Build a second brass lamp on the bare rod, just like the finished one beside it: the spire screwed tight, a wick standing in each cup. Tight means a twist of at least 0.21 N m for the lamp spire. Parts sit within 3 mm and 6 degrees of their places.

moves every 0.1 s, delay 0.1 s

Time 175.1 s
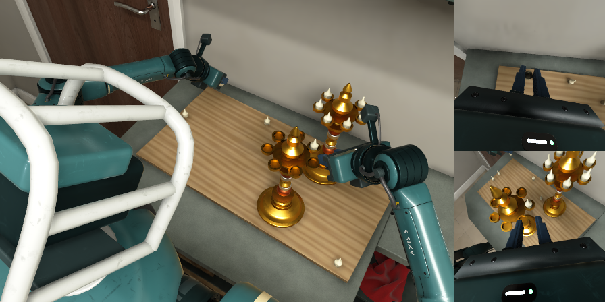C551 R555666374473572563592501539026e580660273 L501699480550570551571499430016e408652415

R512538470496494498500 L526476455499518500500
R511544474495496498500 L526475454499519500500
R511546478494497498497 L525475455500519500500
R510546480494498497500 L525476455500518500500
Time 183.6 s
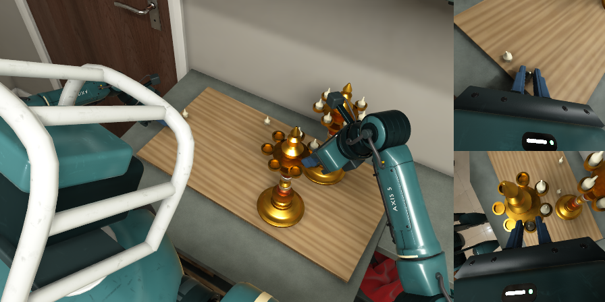C551 R545670382464585539574501567026e577661297 L463724459571570498497500400016e377665405

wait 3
R502490498 L500488500
R505481496 L501474499
R509475493500501500500 L504461495e490480502
R513475490500504500500 L509456488
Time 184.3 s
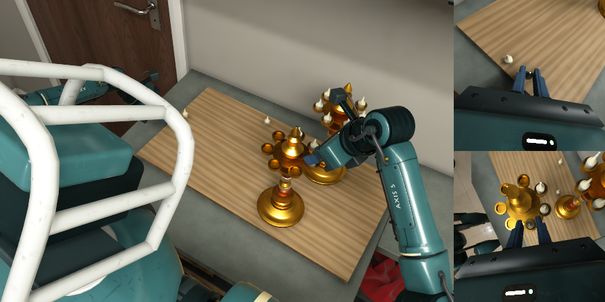C551 R547665381464585539574501567026e578657297 L463716458571570498497500400016e374660405

R523476486500508500500 L518460477
R531477482500511500500 L526468467
R534478481500513500500 L530473463
R532481482500512500500 L530474462
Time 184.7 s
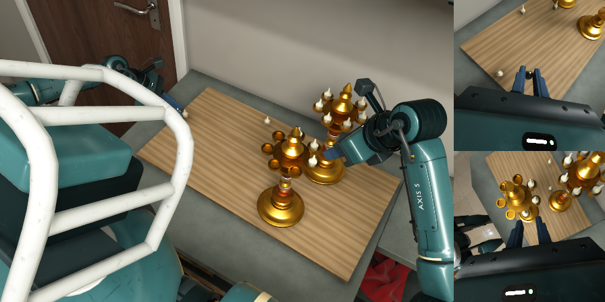C551 R557654374469585543582501557026e581652290 L472700447571570498497500400016e372654405

R523486487499509500500 L530474462
R515491492499506500500 L531474461
R508495496500503500500 L530475462
R504497498 L530475462
